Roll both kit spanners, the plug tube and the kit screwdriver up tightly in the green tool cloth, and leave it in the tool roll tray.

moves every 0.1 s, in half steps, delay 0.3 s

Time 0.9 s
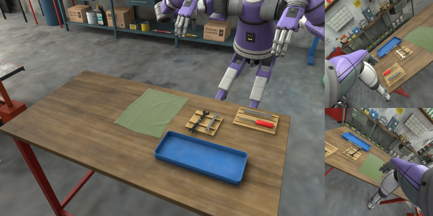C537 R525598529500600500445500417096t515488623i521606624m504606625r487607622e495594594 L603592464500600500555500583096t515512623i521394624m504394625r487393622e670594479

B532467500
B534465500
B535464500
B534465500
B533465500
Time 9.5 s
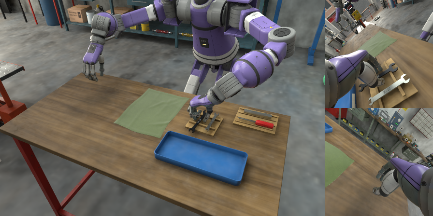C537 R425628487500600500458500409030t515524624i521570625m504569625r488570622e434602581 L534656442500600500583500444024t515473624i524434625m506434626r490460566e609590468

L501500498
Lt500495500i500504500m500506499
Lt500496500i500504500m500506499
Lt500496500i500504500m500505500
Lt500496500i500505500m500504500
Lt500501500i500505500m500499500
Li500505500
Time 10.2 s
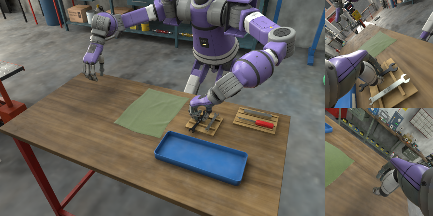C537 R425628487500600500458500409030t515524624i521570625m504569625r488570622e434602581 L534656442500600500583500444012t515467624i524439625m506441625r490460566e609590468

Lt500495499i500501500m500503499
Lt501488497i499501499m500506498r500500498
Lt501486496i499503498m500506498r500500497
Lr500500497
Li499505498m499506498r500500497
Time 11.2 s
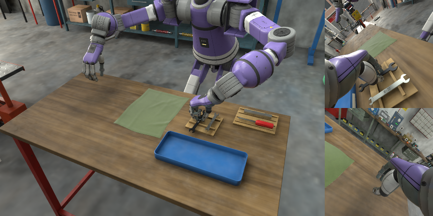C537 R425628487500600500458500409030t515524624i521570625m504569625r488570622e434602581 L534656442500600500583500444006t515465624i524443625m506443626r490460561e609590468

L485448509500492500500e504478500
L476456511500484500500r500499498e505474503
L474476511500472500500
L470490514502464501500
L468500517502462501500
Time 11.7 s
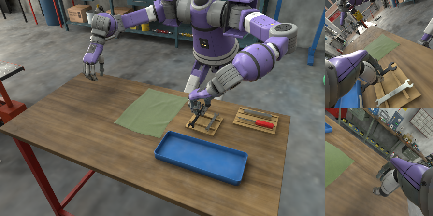C537 R425628487500600500458500409030t515524624i521570625m504569625r488570622e434603581 L531646443500600500585500448007t515465625i523443625m506444626r490459557e610584468

L462500518499462502500
L460500517499462502500
L458500518500462500500e485472497
L456498517500462500500e475466498
L458500518500462500500e472462499
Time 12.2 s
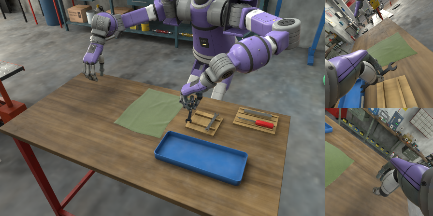C537 R425628487500600500458500409030t515524624i521570625m504569625r488570622e434602581 L522644447500600500598500479006t515465625i523443625m506444626r490458556e611581468

L460500517500462500500
L459498516499462502500e465470499
L459502516499460502500e462486497
L459502516500460500500e462490497
L460498514500462500500
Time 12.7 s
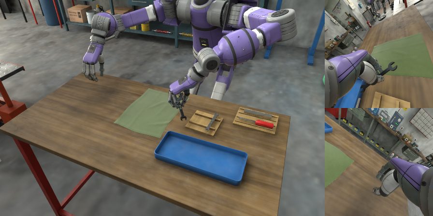C537 R425628487500600500458500409030t515524624i521570625m504569625r488570622e434603581 L512644451500600500599500512006t515465625i523443625m506444625r490458556e605572468

L459498516500462500500
L460500517499460502500
L460500517499460502500
L460500517502462501500
L458498518502462501500e434496507
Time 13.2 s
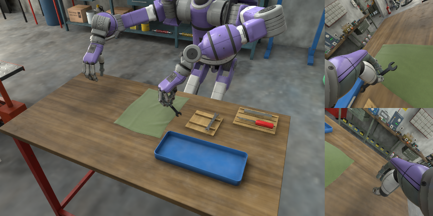C537 R425628487500600500458500409030t515524624i521570625m504569625r488570622e434603581 L499644456500600500587500550006t515465625i523443625m506444625r490458556e590570467

L459500516500462500500e431494510
L461502516498462499500e429498514
L467506514500462500500
L474518511500470500500
L476532508500482500500
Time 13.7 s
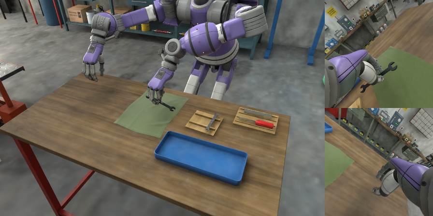C537 R425628487500600500458500409030t515524624i521570625m504569625r488570622e434603581 L488644461500600500563500578006t515465625i523443625m506444625r490458556e572569469

L482544505500490500500t500489497m500506497r500499500
L494544501
L500540500e493518500
L500534500
L499524502
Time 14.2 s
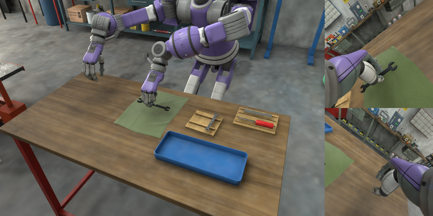C537 R425628487500600500458500409030t515524624i521570625m504569625r488570622e434603581 L482651463500600500546500589006t515465625i523443625m506444625r490458556e563574471

hold
L500502500
hold
hold
Lt501490497i499504499m500504498
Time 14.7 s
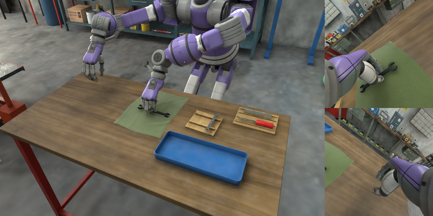C537 R425628487500600500458500409030t515524624i521570625m504569625r488570622e434603581 L482659463500600500546500589007t515465625i523443625m506444625r490457556e561578471

Lt500497498i500499500m500499499r500502504
Lt500504499i500493500m500493500r500503507
Lt500507500i500492500m500491500r500501506
Lt500508500i500493500m500492500r500501506
Lt500504500i500497500m500496500
hold
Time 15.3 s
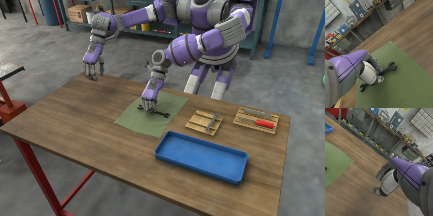C537 R425628487500600500458500409030t515524624i521570625m504569625r488570622e434603581 L482659463500600500546500589016t515468624i523437625m507437625r490459562e561578471

Lm500501500
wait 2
L500488500
L500468500
L506450499498502499500
L515444495498508499500e531462496
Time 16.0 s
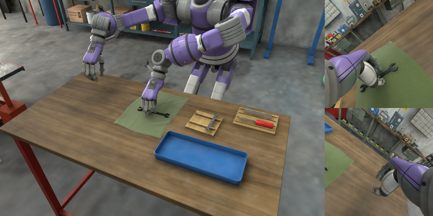C537 R425628487500600500458500409030t515524624i521570625m504569625r488570622e434603581 L482658463500600500546500589023t515472624i523434625m507434625r490460566e561578471

L525454487500516500500e546466492
L531472485502528501500e558480488
L538486482500534500500e566490486
L542494479500536500500e570494488
L545496479500536500500
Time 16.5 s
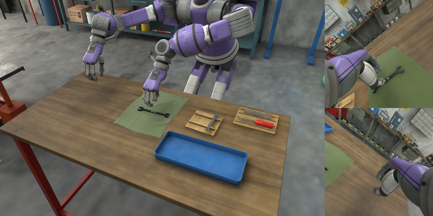C537 R425628487500600500458500409030t515524624i521570625m504569625r488570622e434603581 L487646461500600500557501582023t515472624i523434625m507435625r490460566e571570469

L547500478501534498500
L546498477501534498500
L543498478502536501500
L545498479500536500500
L546498477501536498500e547498504
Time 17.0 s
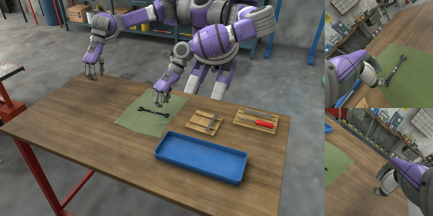C537 R425628487500600500458500409030t515524624i521570625m504569625r488570622e434603581 L499645455500600499581500559023t515472624i523434625m507435625r490460566e589570467

L546496477501536498500e546498506
L546496477500536500500e544508505
L547498478500536500500
L547498478500536500500
L547496478500536500500
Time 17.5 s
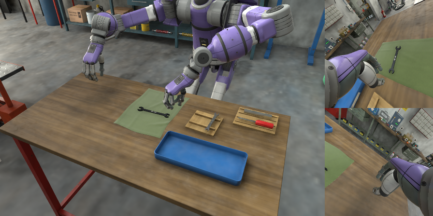C537 R425628487500600500458500409030t515524624i521570625m504569625r488570622e434603581 L511644449500600500596500528023t515472624i523434625m507435625r490460566e604571468

L545496479500536500500
L545496479501538498500
L545498479499538497500
L545498479498536499500
L545500482500536500500e503508499
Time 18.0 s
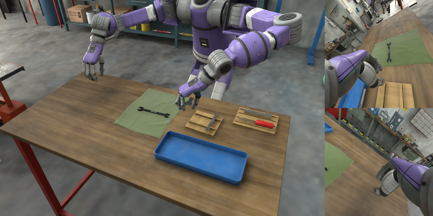C537 R425628487500600500458500409030t515524624i521570625m504569625r488570622e434603581 L524643443500600500600500495023t515472624i523434625m507435625r490460566e613579469

L546500480500536500500
L546498477500536500500
L538498482500530500500
L530498483500524500500
L519498489501516498500
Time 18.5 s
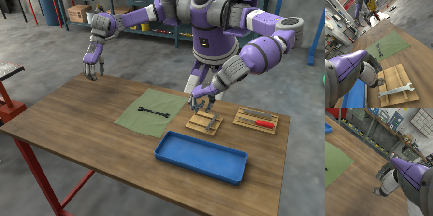C537 R425628487500600500458500409030t515524624i521570625m504569625r488570622e434603581 L536642437500600500592500461023t515472624i523434625m507435625r490460566e615582469

L508500495501508498500
hold
hold
hold
L507520504
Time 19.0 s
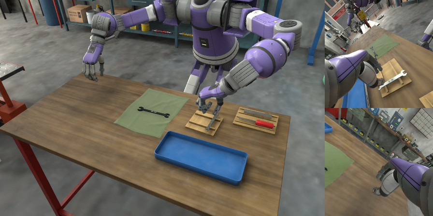C537 R425628487500600500458500409030t515524624i521570625m504569625r488570622e434603581 L541642435500600500586501449023t515472624i523434625m507435625r490460566e613584469

L513542509
L516550508498498499500
L513546506
L508540503500500500500
L504534500e495510497
L503520499e495502497
